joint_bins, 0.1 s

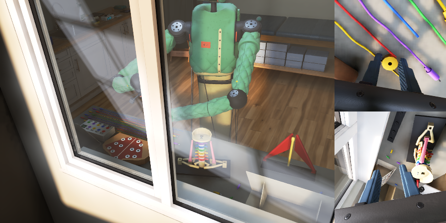R joints 50 44 -37 104 75 -86 115, 828 -236 1196, 25 45 -85, -90 -22 -38, 34. L joints 66 -3 -109 86 66 -72 110, 546 -295 795, 0 0 -100, -23 97 0, 31. Torso joints 860. Base. Camera 2169 186 2097, -82 -22 -53, -22 97 -7

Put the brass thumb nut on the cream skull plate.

128 128 128 128 128 128 128 78 128 128 128 128 128 128 128 0 128 128 128 128
